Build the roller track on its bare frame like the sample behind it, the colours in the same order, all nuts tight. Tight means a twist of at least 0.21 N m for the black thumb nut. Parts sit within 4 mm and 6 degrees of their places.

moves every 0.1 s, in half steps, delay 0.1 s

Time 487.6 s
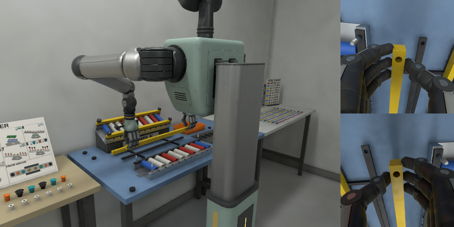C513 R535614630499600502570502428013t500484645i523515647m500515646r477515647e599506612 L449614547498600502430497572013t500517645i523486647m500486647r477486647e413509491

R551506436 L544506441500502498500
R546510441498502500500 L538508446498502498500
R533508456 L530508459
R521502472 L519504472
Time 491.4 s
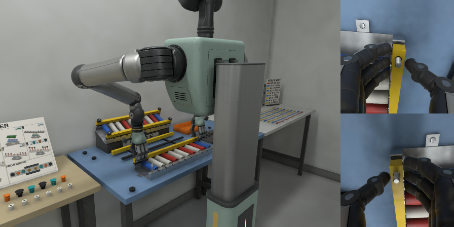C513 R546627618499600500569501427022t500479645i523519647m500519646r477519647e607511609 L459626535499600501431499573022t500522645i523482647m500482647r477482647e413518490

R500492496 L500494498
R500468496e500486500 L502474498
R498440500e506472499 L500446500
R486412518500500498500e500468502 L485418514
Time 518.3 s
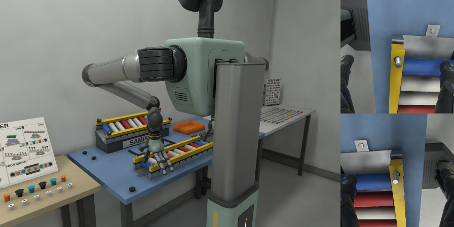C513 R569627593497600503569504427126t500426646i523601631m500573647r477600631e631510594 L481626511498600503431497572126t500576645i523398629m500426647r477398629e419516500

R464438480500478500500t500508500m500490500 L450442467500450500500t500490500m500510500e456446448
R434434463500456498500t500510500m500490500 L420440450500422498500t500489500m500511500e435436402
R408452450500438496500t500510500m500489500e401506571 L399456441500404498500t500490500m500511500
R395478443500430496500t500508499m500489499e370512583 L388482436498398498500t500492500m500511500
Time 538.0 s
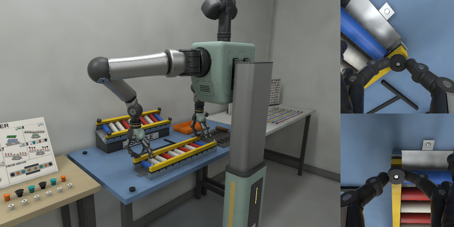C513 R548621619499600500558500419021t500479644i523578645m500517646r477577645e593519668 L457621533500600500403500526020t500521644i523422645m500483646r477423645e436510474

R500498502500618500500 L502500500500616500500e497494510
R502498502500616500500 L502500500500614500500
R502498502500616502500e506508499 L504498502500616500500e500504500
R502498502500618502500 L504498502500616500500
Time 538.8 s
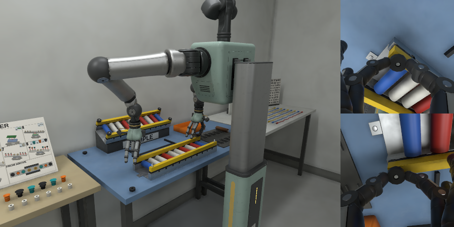C513 R547621619499600500410499457021t500479644i523578645m500517646r477577645e595521667 L456621533500600500540500592020t500521644i523422645m500483647r477423645e436510474

R504498500500618500500t500499500m500501500 L504498502500618500500t500501500m500501500
R504498500500618500500 L504498502502616500500m500500499
R504498500500610500500m500501500e506508499 L504498500502608500500t500501500m500500499e497492506
R504498500500568500500t500499500 L504498500500568500500t500501500
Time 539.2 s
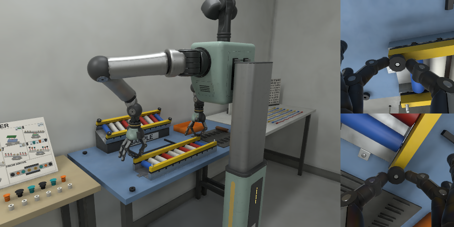C513 R548621620500600500409500542025t500477644i523578645m500519647r477577645e596523667 L456621534500600500596500529024t500522644i523422645m500480647r477423645e436508475

R502498500500516500500t500497500m500502500 L502498500500516500500t500504500i500498499m500498500r500498499
R500500500500454500500t500495500i500508496m500506500r500508496 L502498500500454500500t500506500i500491496m500494500r500491495
R500500498500406500500t500494500i500514492m500507499r500516491e492490503 L502498498500406500500i500487493m500494500r500486493
R502500498500386500500t500496500i500519488m500505500r500517491 L504500496500386500500t500503500i500486492r500482490
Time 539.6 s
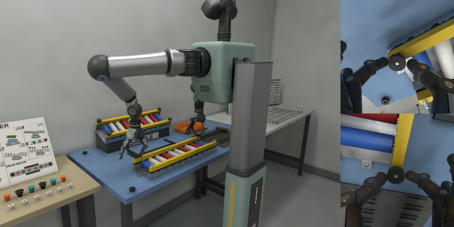C513 R547621620500600500407500537031t500474645i523581644m500523647r477581644e596523667 L457621534500600500594500533031t500526644i523417643m500477647r477418643e436509475

R502498498500382500500t500499500i500516489m500502500r500516490 L502498498500382500500t500500501i500487491m500499500
R502498498500380500500t500501500i500511491r500511492e490486501 L504498498500380500500i500489492r500489492e500502502
R502498498500380500500i500507495r500507494 L502498500500380502500i500491493
R502500498500382500500 L502498500500382500500r500496496
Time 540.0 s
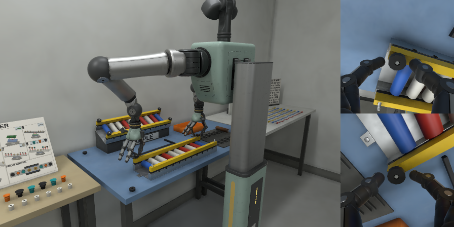C513 R547621619500600500412500452037t500472645i523599632m500526647r477599632e594520668 L457621533500600500534500594035t500527645i523402633m500474647r477401632e436510474

R504500498500380500500e490484503 L502500500500380500500r500497497
R504500500500382502500r500503497 L502500500498380500500
R502498500502382502500 L504498500498382500500i500499499r500497498e497502506
R504498500502380500500 L504498502500380500500
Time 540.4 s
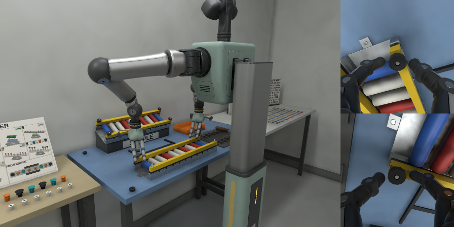C513 R547621619499600500481500402036t500472645i523602629m500526647r477600631e592517668 L457621533500600500449500586035t500527645i523398630m500474647r477401632e436511474

R502498500500380500500e488484499 L502498502500380500500r500497497
R502500500500380500500 L502498498500380500500
R502500500500382500500 L502498500500382502500e498500502
R504498500500380500500 L504498500500382500500
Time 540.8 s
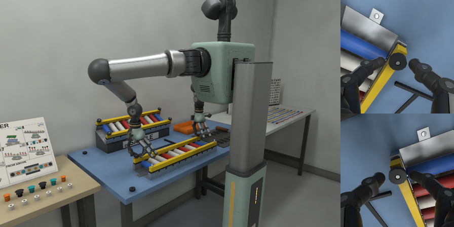C513 R547621619500600500565500424036t500472645i523602630m500526647r477600631e590514668 L457621533500600500401500513035t500527645i523398629m500474647r477398629e436512473

R502498500500382500500 L502498500500382500500
R502500500502380500500e484484500 L502498498498380500500
R502498500502380500500 L502498500500380500500
R502498498500380500500 L502500500500380500500
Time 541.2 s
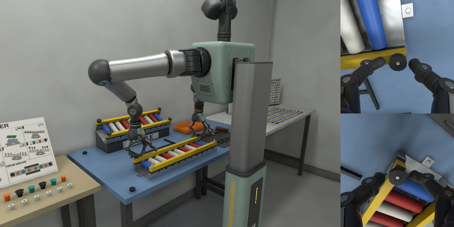C513 R547621619500600500600500502036t500472645i523602630m500526647r477600631e587511668 L457621534500600500427500432035t500527645i523398629m500474647r477397629e437513473

R502498498500380500500e490482499 L502500500500380500500e496498504
R504500500500380500500e494492499 L504498500500380500500
R502500500500382500500e504504502 L504496500500382500500
R504500500500382500500 L504498498500382500500
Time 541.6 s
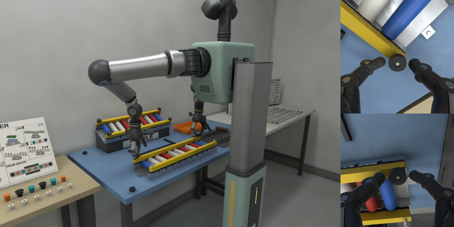C513 R547621619500600500569500572036t500472645i523602630m500526647r477600631e586509668 L457621534500600500496500400035t500527645i523398629m500474647r477397629e437513473

R504498500500380500500t500501500m500498500r500502498 L502498500500380502500t500497500m500502500
R502498500500382500500t500504500m500495500 L502498498498382500500t500494500m500505500
R500498500500390500500m500495500 L502498500500390500500m500505500
R502500500500430500500t500504500m500495500r500503497 L502498500500428500500t500494500m500505500
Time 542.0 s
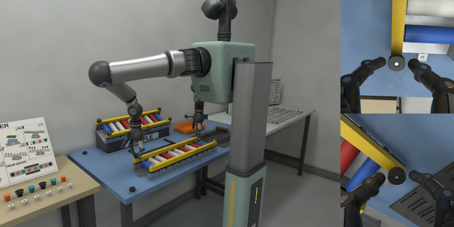C513 R548621619500600500478500598032t500474645i523602630m500523647r477599632e585508668 L457621534500600499581499442029t500524645i523398629m500477647r477397629e437514472

R504500500500474500500t500504500m500495500 Lt500494500m500505500
Rt500504500m500495500 Lt500494500m500505500
Rt500504500m500495500 Lt500496498m500505498r500501501
R502498500500510500500t500501500m500497499e496496498 L502500498500508502500t500492496i500504504m500513495r500505504
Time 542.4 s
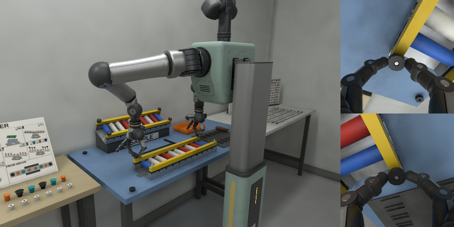C513 R548621619500600500458500591024t500478645i523602630m500519647r477599632e585507668 L457621534501600500592499460023t500520646i523398629m500479647r477397629e437514472

R502498500500550500500t500506498i500497503m500489496r500501499 L502500498500550500500t500487494i500506505m500521491r500506505e497494506
R502500498500594500500t500511496i500494505m500481492r500498502 L502498500500594500500t500486494i500506505m500521491r500506505
R502500500500616500500t500513495i500494505m500479491r500495504 L502498500500614500500i500506505m500522492r500506505
R502498498500620502500t500514495i500494505m500479491r500494505e512514503 L502498500500618500500i500506505m500521492r500506505
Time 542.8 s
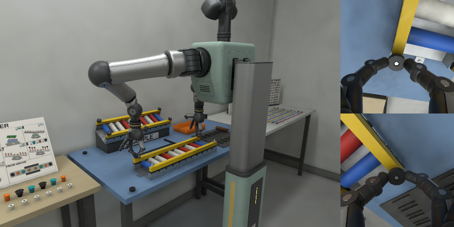C513 R548621619500600500504500600021t500479644i523599633m500517646r477597634e586509668 L457621534500600499564500423020t500519645i523403634m500481646r477403634e437514472

R502498498500618502500i500494505r500494504 L502498500500618500500i500507505r500507505
R502498498500618500500i500493505r500495503 L502498500500620500500i500507505r500507504e497494506
R500498498500618500500r500497502 L502498500500620500500r500507504
R500498498500620502500 L502498500500620500500i500504503r500507504
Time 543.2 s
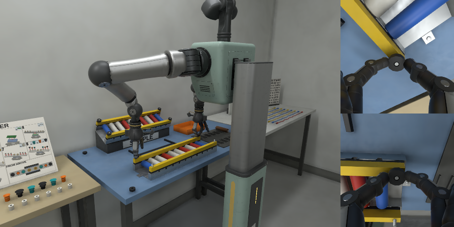C513 R548621619500600500580499560020t500479644i523591638m500517646r477587641e589513668 L457621533500600500480499402020t500519645i523410639m500481646r477411640e437513472

R500498498500618502500i500496503r500502499e508510501 L504498500500618498500r500507504
R500498498500618500500i500495503 L504498500500618498500i500501501r500507504e495490509
R500498500500620500500 L504498500500620500500i500499499
R500498500500620502500i500499500 L504498500500620500500
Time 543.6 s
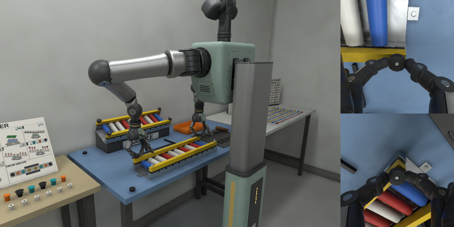C513 R548621619501600500597499477020t500480644i523586642m500518646r477588641e591516668 L457621533500600500412500453020t500519645i523413641m500482646r477419644e436512473

R500498500500620502500t500512496i500499500 L504498500500620500500
R500498500500620502500i500498501e508514497 L504498500500620500500
R500498500500618500500i500496502 L504498500500618500500
R500498500500620500500e504510500 L504498500500620500500e499492508
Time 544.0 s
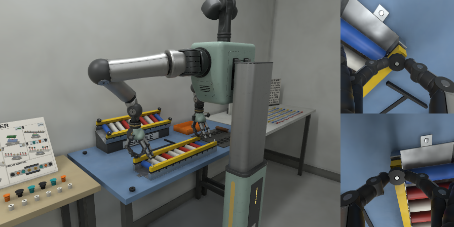C513 R548621619500600500543500410020t500479644i523584643m500517646r477588640e593519668 L457621533500600500408500539020t500519645i523416643m500482646r477421645e436512473

R500498502500620500500 L504498500500620500500
R502498502500618502500i500497501 L504498500500618500500
R502498502502620502500e506510499 L504498498500620500500
R502500502502620500500 L504498498500620500500e499494508
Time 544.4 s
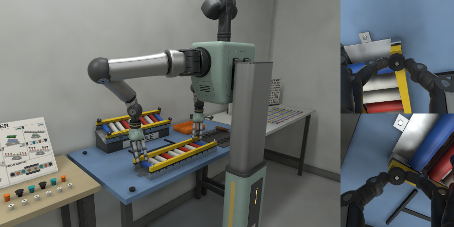C513 R548621619500600500457500410020t500479644i523580644m500517646r477588640e595522667 L457621533500600500472500596020t500519645i523416643m500482646r477421645e436511474

R502500502500618500500i500498501 L504498498500618500500
R502500502500620500500t500509497m500484494e496492502 L504498498500620500500t500489496i500497498m500515494
R502500502500618500500t500503499i500499500m500494498e492484505 L504498498500618500500t500496499i500499499m500505499
R502500502500618500500t500499500i500501500m500501500 L502498498498618500500t500501500i500499500m500499500
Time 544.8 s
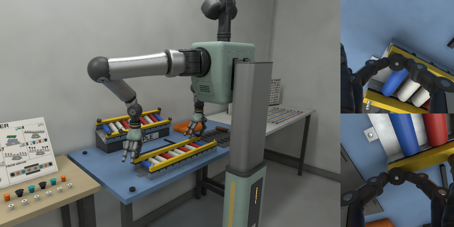C513 R548621619500600500403500476021t500479645i523578645m500517646r477588640e594521667 L457621533500600500557500582020t500519645i523416643m500481646r477421645e436509475

R502500502500620500500 L502498498498620500500e495492511
R502500500500612500500m500501500 L504500498500612500500t500501500i500498499
R502500500500570500500t500499500m500501500 L502500500500570500500t500501500m500499500
R502500498500516500500t500498500m500503500 L502498500500518500500t500503500i500496498m500498500r500496498
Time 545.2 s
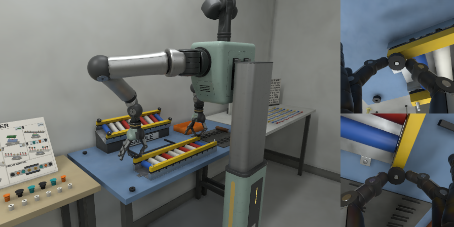C513 R548622619500600500417500555025t500477645i523580645m500519647r477588640e596523667 L457621533500600499599500514025t500521645i523415643m500479647r477421645e435509476

R502498498500454500500t500494500i500507496m500507500r500505497 L502498500500456500500t500507500i500492495m500495500r500489494
R502498498500406500500t500494500i500515491m500506500r500506496e492488503 L502498498500406500500i500493496m500494500r500486492e500502500
R502498498500386500500t500496500i500517489m500504500r500511491 L502498498500384500500t500504500i500489492m500497500r500487492
R504498500500382500500t500499500i500515489m500501500r500509493e492484503 L502498500500380500500i500493495r500490493
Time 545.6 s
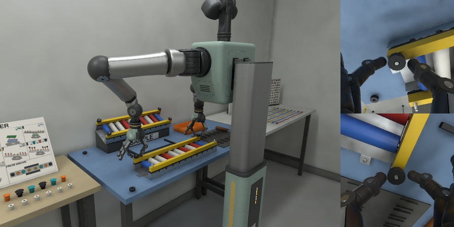C513 R548622619500600500401500516035t500472645i523588640m500525647r477592638e594522667 L457621533500600499585500553035t500527645i523410639m500474647r477409639e436509475

R504498500500382500500t500501500i500510492r500509493 L504500500500380502500i500492494r500494495
R504500500500380500500i500507495 L502498502500380502500i500493494m500501500r500495496
R502500500500380500500i500504497e492486503 L502498500500382500500r500496497e500502502
R502498500500380500500r500502498 L502498500500382500500r500493494
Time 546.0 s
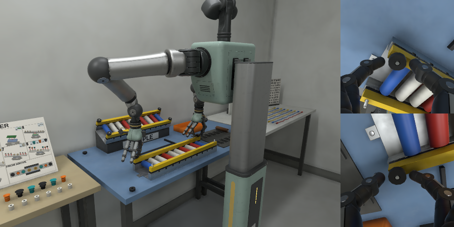C513 R548622619500600500425500434036t500472645i523601630m500526647r477601631e593519668 L457621533500600500512500599036t500528645i523401633m500474647r477403634e436510474

R502498500500380500500 L502498500500380500500i500496496r500496496
R502500500500382500500e490484501 L502498498500380500500r500497497
R502500498500380500500r500503497 L502498498498380502500
R502498498500380500500 L502498500498380502500e497502506
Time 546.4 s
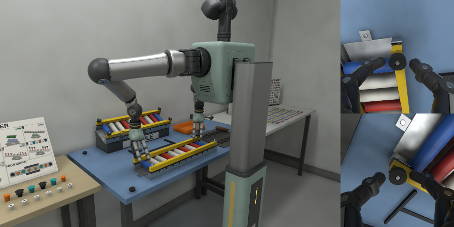C513 R548622620500600500504500400036t500473645i523602629m500526647r477600631e591516668 L457621533501600500431500572035t500528645i523401632m500475647r477399630e436511473

R502498500500380500500 L504500502500380500500
R502498502500382500500e490482501 L504500500500382500500
R502498500500380500500 L502498498500380500500
R502500498500382500500 L502496500500382500500e500502500
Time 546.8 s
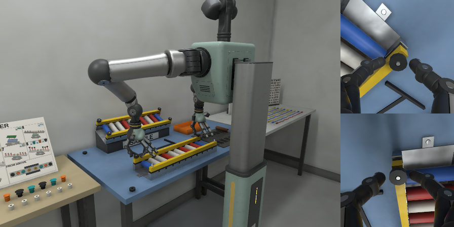C513 R548621620500600500581500441036t500473645i523602629m500526647r477601631e589513668 L457621533500600500400500491035t500528645i523401632m500475647r477398629e437512473

R502500498500382500500 L502498500500382500500
R502500500500380500500e488484499 L502498500500380502500
R502498502500380500500 L502500498500380500500
R502498500500382500500e498494500 L502498500500382500500e498500504
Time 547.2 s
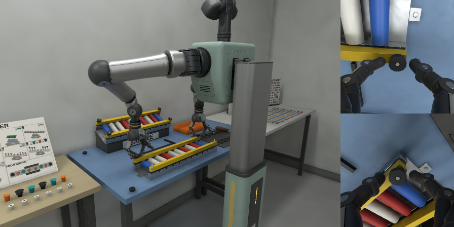C513 R547622619500600500597500525036t500473645i523602629m500526647r477601631e586510668 L457621533500600500444500417035t500528645i523401632m500475647r477398629e437513472

R504500498500380500500e504508500 L504500500500380500500
R504500500500380500500 L504498502500382500500
R504498500500380500500 L502498500500380500500
R502498500500380500500t500502500m500498500r500502498e488480501 L502498498498380500500t500497500i500497497m500502500
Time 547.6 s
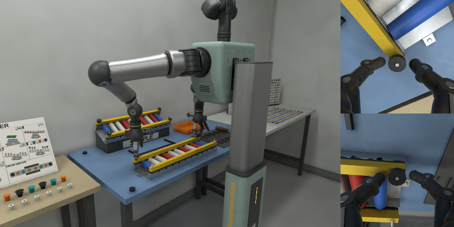C513 R548622619500600500542500591036t500473645i523602629m500526647r477601631e586509668 L457621534500600500528500404035t500528645i523401632m500475647r477398629e437514472

R502498498500380500500t500505500m500495500 L502498498500380500500t500494500m500505500
R502498498500390500500m500495500 L502498500500390502500m500505500
R504500498500430500500t500505500m500495500 L502498500500430502500t500494500m500505500
R502500500500476500500t500505500m500495500 L502498500500476500500t500494500m500505500
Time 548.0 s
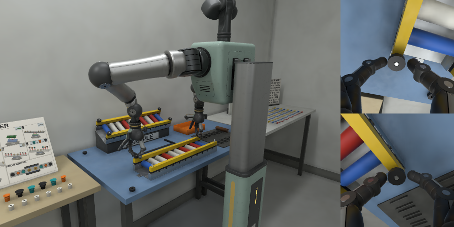C513 R548621619500600501462499592028t500476645i523602629m500522647r477600632e584506667 L457621533500600500590500456027t500523645i523401633m500479647r477398629e437515472

Rt500505500m500495500 Lt500494500m500506500
Rt500499500m500494500 Lt500498499m500502499
R502498500500510500500t500504498i500499501m500493497r500502498 L502498500500508500500t500494497i500497498m500510496r500502502e497494508
R502500500500550500500t500510497i500496503m500485494r500499501 L502500500500550500500t500489495i500501500m500518492r500506505e497496508
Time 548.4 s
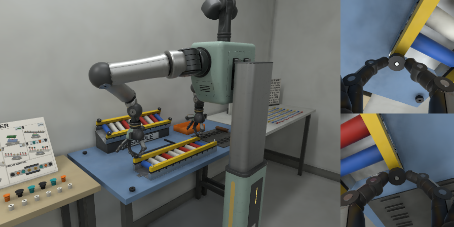C513 R548621619500600501458499591023t500478645i523602629m500519647r477600632e583506667 L457621533500600500592500460023t500520646i523401633m500480647r477398629e437514472

R502500500498594502500t500515494i500494505m500480490r500496503e512508503 L502498500500594500500t500486495i500504503m500522491
R502498500500614502500i500494505m500481492r500494505 L502498500500614500500t500486495i500506505r500506505e496496504
R502498500500616500500t500515495i500494505m500480492r500493505 L502498500500618500500i500506505r500506505
R502498500500620500500i500494505r500493505 L504498500500620500500i500507505r500507505
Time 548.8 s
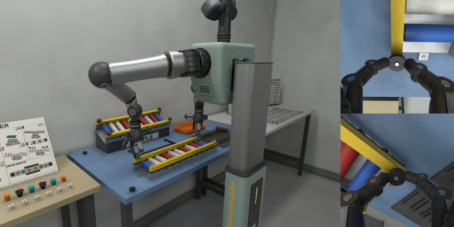C513 R548622619500600500524500597020t500479644i523597634m500517646r477595635e586509668 L457621534500600499546499411020t500519645i523404635m500481646r477404635e437514472

R502498500500620500500i500493505 L504496500500618500500r500507505
R502498500500618500500t500514495r500494504 L504498500500618500500i500504503r500506504e497494506
R502498500500618502500 L504498500500620500500i500505503r500506504
R502498500500618502500i500497502m500479491 L504498500500618500500
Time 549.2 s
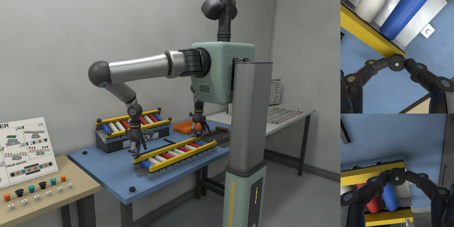C513 R548622619500600500591500542020t500480645i523589640m500518647r477588640e589513668 L457621533500600499460499408020t500519645i523410640m500482646r477411640e437513473

R502498500500620500500i500496502e506512499 L504498500500618498500i500501501e497492506
R500498500500618500500 L504496500500618498500i500502501
R500498500500618500500 L504498500500620500500
R500498500500620500500i500496502e508514499 L504498500500620500500i500501500m500520492
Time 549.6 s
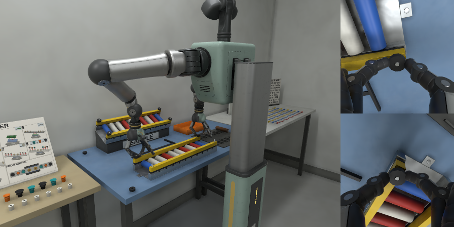C513 R548622619500600500590500456020t500480644i523585642m500518647r477586642e591516668 L457621533500600500404500473020t500520645i523414642m500482646r477415642e436512473

R502498500500618500500 L504498500500618500500i500501500
R502498500502620502500i500496502e506510499 L504498500500620500500i500502501e495490507
R502498500502618502500 L504498498500620500500i500504502
R500498500500618500500i500497501 L504498498500618498500
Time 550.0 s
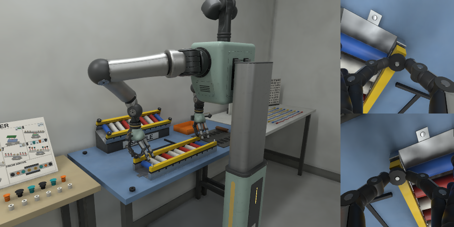C513 R548622619500600500523500403020t500480645i523582644m500518647r477586642e593519668 L457621533500600500418500558020t500520645i523417643m500482646r477415642e436511474

R500498500500620500500e504510500 L504498498500618498500
R502498500500618500500t500513495i500497501 L504498498500618500500
R502498502500618502500 L504496498500620500500i500502501
R502498502500620502500e510510499 L504496498500620500500e499490508
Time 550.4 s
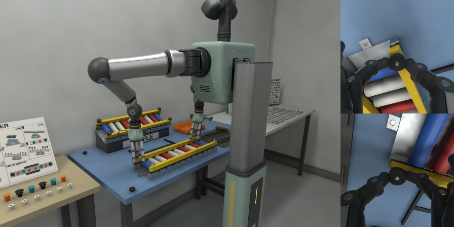C513 R548622619500600500439500421020t500480645i523579645m500518647r477586642e595522667 L457621533500600500494500600020t500520645i523419644m500482646r477415642e436511474

R502498500500618500500t500510497m500483494e496500498 L504498500500618500500t500489496m500515495
R500498500500620500500t500503499m500494498e488488501 L504498500500620500500t500496499i500499500m500505499
R500498500500618500500t500499500i500501500m500501500 L504496498500618500500t500501500m500500499
R502498500500618500500e500504498 L504498498500620500500m500500499
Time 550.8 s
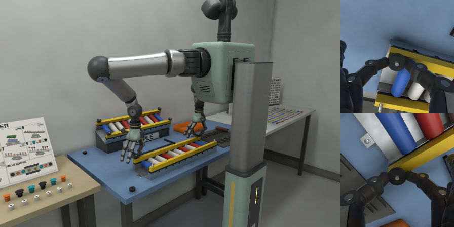C513 R548622619500600500400500497022t500479645i523578645m500518647r477586642e595522667 L457621533500600500573500568022t500520645i523420645m500480647r477415642e435509475

R502500500500610500500t500500499 L502498498500610500500t500501500m500500499
R502500498500570500500m500501500 L500498500500570500500t500501500
R502500498500518500500t500498500i500499500m500503500 L502498500500516500500t500503500m500499500
R502498498500456500500t500495500i500507496m500507500r500505496 L502498500500456500500t500507500i500493496m500495500r500494496
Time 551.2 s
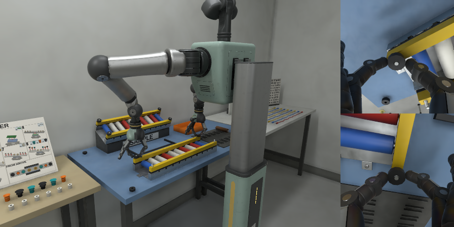C513 R548622619500600500418500557025t500477645i523579645m500520647r477586642e595523667 L457621533500600499599500511025t500522645i523419644m500479646r477415642e435509476

R502498498500408500500t500494500i500514492r500509494e492488503 L502498500500408500500i500490494m500495500r500490494
R502500498500388500500i500517490m500504500r500510493 L502498500500388500500t500504500i500484489r500487491e500502502
R502500500500386500500t500499500i500515490m500501500r500511492 L502498500500384502500i500487491m500499500r500489491
R504498500500384500500i500511492r500506495 L502498500500382502500i500489491r500492493
